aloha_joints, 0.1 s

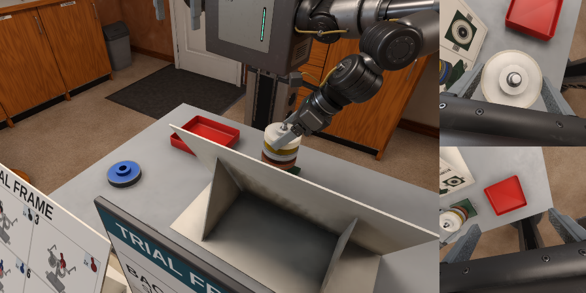R joints 151 -11 -123 82 -50 65 -172, 455 42 370, 0 0 -100, 0 -100 0, 110. L joints -26 109 19 131 -39 20 -106, 393 328 142, 15 -55 -82, -97 -26 0, 89. Torso joints 708. Camera 921 572 553, -59 -50 -63, -65 76 1
[-0.448, 1.909, 0.327, 2.294, -0.674, 0.354, -1.856, 0.81, 2.630, -0.184, -2.144, 1.423, -0.880, 1.136, -3.002, 1.00, 0.708]

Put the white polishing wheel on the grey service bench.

[-0.403, 1.907, 0.328, 2.295, -0.699, 0.385, -1.840, 0.72, 2.631, -0.185, -2.143, 1.423, -0.881, 1.136, -3.001, 1.00, 0.708]
